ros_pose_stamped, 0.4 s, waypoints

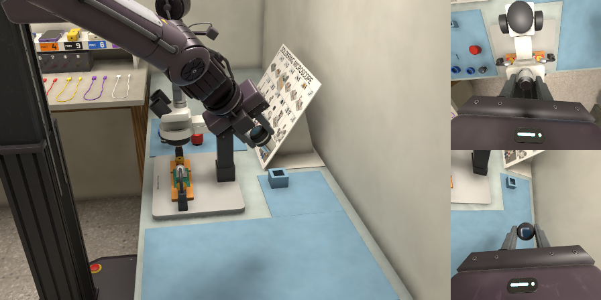R 424 -252 278, 56 35 -75, 80 0 60, 35. L 271 4 278, 0 -1 -100, -16 -99 1, 41. Base. Camera 269 -968 655, 10 86 -49, 99 -12 -1
right_pose: {position: {x: 0.4237, y: -0.2521, z: 0.2780}, orientation: {x: 0.619, y: 0.702, z: 0.339, w: 0.100}}
right_gripper: {position: 0.0348}
left_pose: {position: {x: 0.2713, y: 0.0045, z: 0.2781}, orientation: {x: 0.997, y: -0.082, z: 0.000, w: 0.007}}
left_gripper: {position: 0.0410}
base: {forward: 0.0000, left: 0.0000, turn_left: 0.000}

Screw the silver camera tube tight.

right_pose: {position: {x: 0.4238, y: -0.2520, z: 0.2782}, orientation: {x: 0.619, y: 0.702, z: 0.339, w: 0.100}}
right_gripper: {position: 0.0179}
left_pose: {position: {x: 0.2713, y: 0.0044, z: 0.2782}, orientation: {x: 0.997, y: -0.082, z: -0.001, w: 0.006}}
left_gripper: {position: 0.0360}
base: {forward: -0.0001, left: 0.0001, turn_left: 0.000}
